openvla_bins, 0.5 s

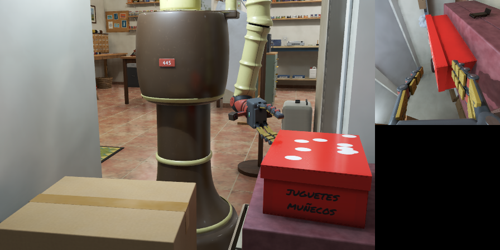R 270 9 1075, 25 33 -91, 7 93 36, 70. Camera 943, -1 -98 -22

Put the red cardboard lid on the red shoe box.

128 100 145 128 128 128 217
